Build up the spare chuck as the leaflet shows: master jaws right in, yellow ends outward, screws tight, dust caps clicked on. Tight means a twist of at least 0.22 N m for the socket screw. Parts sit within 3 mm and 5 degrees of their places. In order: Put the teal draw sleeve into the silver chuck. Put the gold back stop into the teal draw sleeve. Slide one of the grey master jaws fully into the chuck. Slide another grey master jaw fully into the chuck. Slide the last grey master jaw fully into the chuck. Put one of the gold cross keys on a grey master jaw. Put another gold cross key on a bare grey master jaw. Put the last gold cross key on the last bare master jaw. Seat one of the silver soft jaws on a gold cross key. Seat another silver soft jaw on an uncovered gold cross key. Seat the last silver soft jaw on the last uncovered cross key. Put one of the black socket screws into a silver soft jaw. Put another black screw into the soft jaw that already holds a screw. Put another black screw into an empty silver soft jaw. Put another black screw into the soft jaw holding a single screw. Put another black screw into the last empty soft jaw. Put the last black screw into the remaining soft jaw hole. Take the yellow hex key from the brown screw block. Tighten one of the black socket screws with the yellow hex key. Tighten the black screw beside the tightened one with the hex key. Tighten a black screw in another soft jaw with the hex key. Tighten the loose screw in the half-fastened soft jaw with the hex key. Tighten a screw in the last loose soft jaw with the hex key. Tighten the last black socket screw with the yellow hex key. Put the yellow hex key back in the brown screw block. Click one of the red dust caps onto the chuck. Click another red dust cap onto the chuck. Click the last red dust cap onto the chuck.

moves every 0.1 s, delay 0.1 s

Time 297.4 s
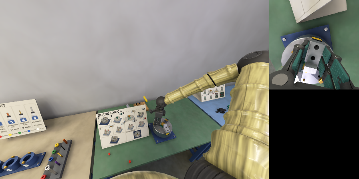C534 R552672380500600501527499596033e631531345

R500503500
hold
hold
hold
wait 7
R499500500500500500522
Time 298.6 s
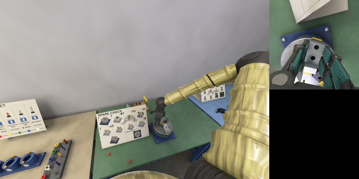C534 R552674380500600501527499596033e631532346

hold
hold
hold
R500497499
R500489499
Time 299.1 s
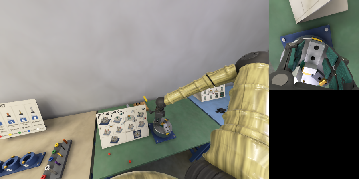C534 R552674380500600501527499596056e631532346

R499479501
R498467509500502501500
R496461520500505501500
R493467537500507501500
R491479552500508501500
